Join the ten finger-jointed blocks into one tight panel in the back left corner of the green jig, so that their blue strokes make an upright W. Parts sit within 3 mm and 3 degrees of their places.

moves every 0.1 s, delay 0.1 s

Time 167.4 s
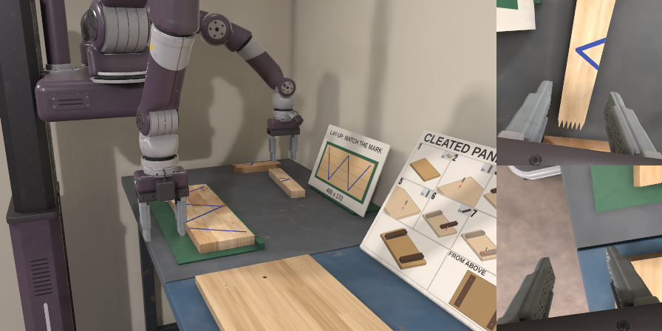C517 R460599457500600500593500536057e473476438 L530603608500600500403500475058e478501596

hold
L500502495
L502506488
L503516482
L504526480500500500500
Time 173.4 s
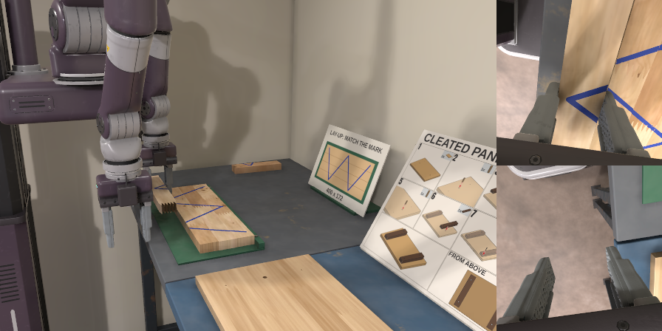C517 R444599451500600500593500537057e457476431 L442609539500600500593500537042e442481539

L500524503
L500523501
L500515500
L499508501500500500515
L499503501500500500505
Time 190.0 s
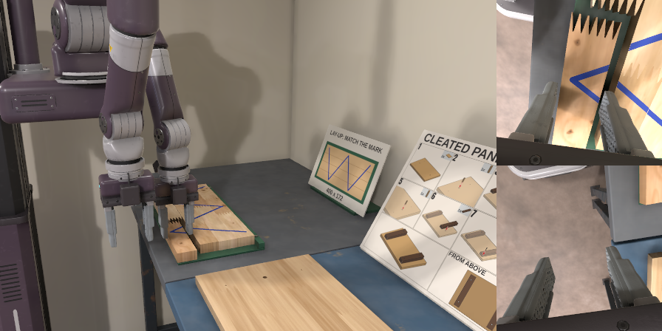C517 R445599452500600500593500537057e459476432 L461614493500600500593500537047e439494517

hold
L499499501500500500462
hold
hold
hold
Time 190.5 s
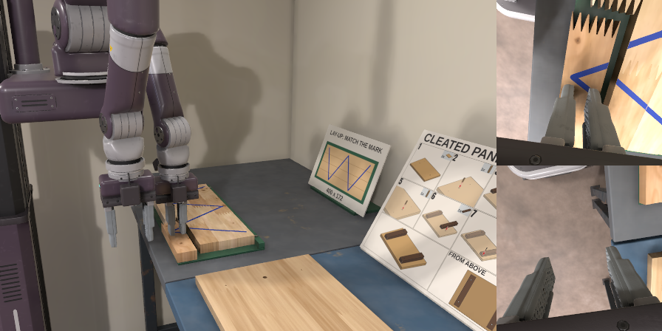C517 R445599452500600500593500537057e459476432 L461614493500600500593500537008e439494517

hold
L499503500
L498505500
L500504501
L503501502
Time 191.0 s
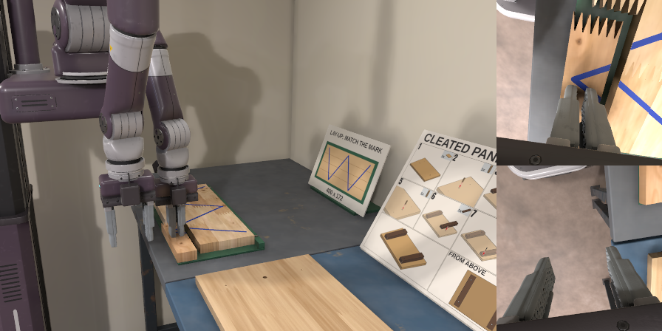C517 R445599452500600500593500537057e459476432 L461615493500600500593500537008e439495516

L506501504
L508501505
L507501506
L506501507
L502501508
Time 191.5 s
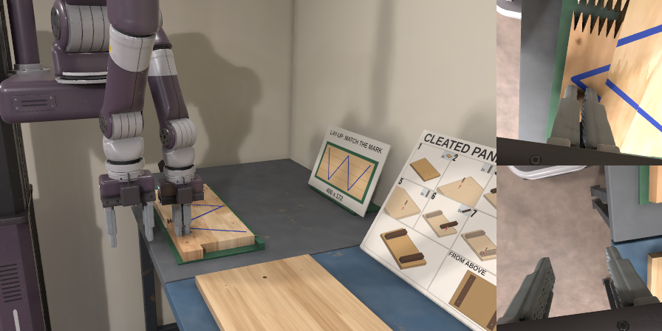C517 R445599452500600500593500537057e459476432 L464615495500600500593500537008e441496518

L499501509
L497501510
L496501510
L495501510
L495501510500500500500
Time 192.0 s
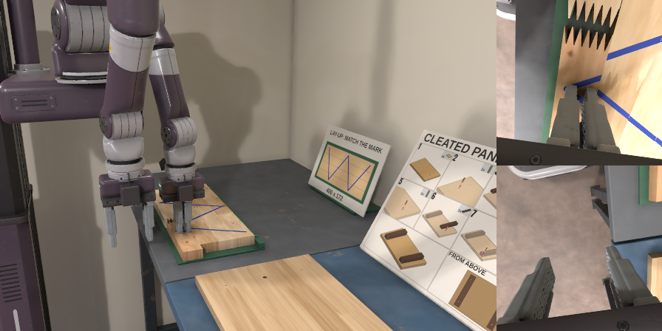C517 R445599452500600500593500537057e459476432 L463615499500600500593500537008e441494520

L496501509
L497501508
L498501506
L499501505
hold
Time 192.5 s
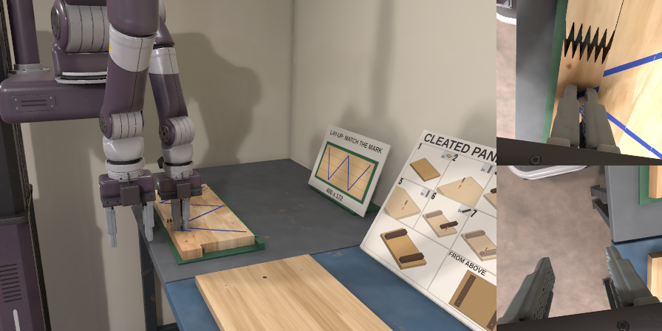C517 R445599452500600500593500537057e459476432 L462615502500600500593500537008e442493521

hold
L500497502
L501495500
L503496488
L504499478
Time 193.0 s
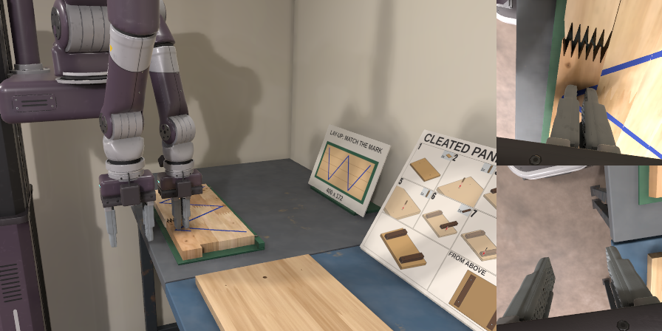C517 R445599452500600500593500537057e459476432 L463614500500600500593500537008e441493520

L502503483
L501505494
L502503501
L502502504
L501503505
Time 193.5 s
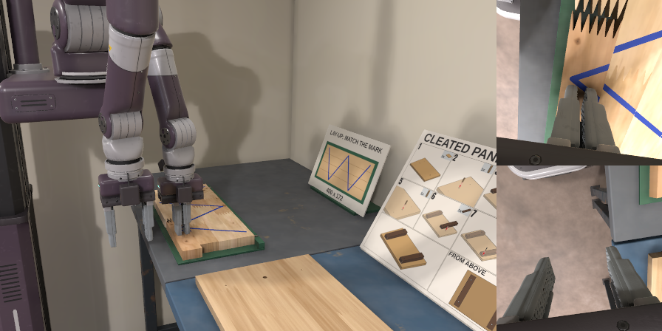C517 R445599452500600500593500537057e459476432 L464615496500600500593500537008e441495519

L500503506
L498503508
L497503511
L497503511
L497503509
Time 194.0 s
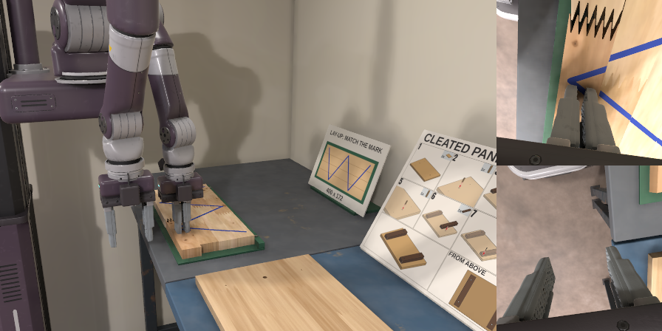C517 R445599452500600500593500537057e459476432 L463615498500600500593500537008e441494519

L497503509
L497503509
L497503509
L499503508
hold
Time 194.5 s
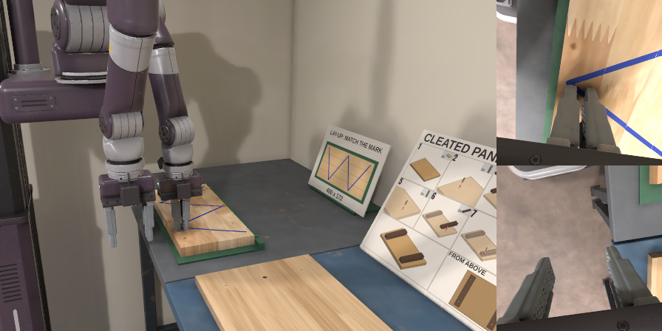C517 R445599451500600500593500537057e459476432 L462615501500600500593500537008e442493521

L499503505
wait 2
L500497503
L500489502500500500508
L501473499
L500461500500500500540
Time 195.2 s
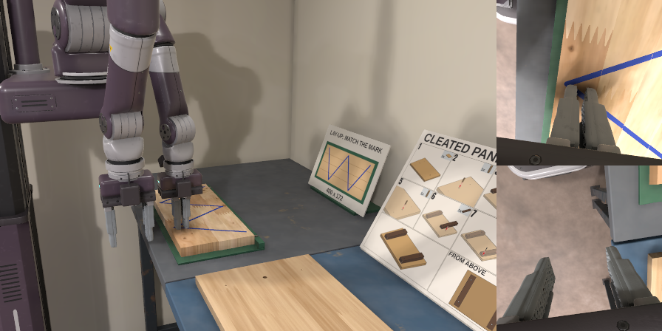C517 R446599452500600500593500537057e459476432 L462612502500600500593500537016e441488521

L499456500501500500540
L499458501501500500540
L499469501500500500538
L499482501
hold
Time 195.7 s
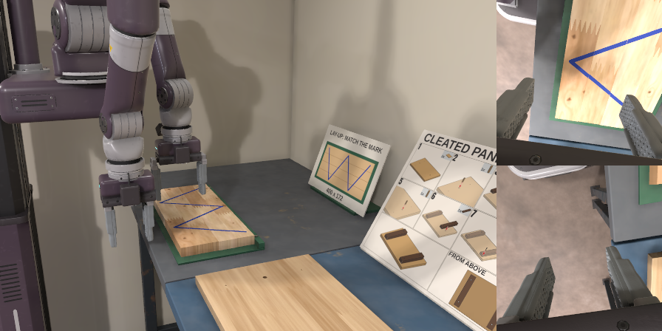C517 R445599452500600500593500537057e459476432 L463593501501600499593499537094e439472524

L500497501
hold
hold
hold
hold
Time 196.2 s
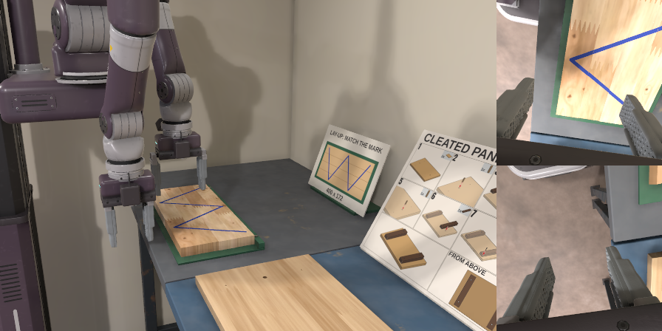C517 R445599452500600500593500537057e459476432 L463592501500600500593500537094e438472524

hold
hold
hold
hold
hold
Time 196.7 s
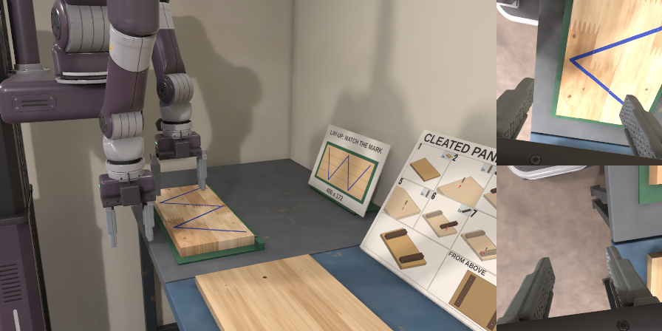C517 R445599452500600500593500537057e459476432 L463592501500600500593500537094e438472524

done
